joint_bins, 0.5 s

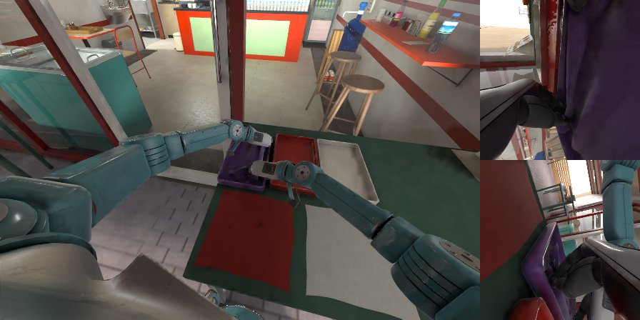R joints 68 -3 -83 53 102 -24 -86, 551 182 27, 49 36 -79, -27 93 26, 0, tips 16 45 122, 18 57 125, 5 55 123. L joints 66 31 -68 56 84 -24 -81, 714 231 27, 68 19 -71, -28 96 0, 0, tips 15 -47 124, 20 -61 125, 4 -55 126. Torso joints 299. Base. Head 28 46. Camera 142 38 535, 61 33 -72, 47 -88 0

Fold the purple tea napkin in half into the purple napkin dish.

128 128 128 128 128 128 127 28 125 99 141 129 146 135 127 137 132 128 128 128 128 128 128 128 23 124 164 141 129 114 135 128 116 133 128 128 128 128 128 128
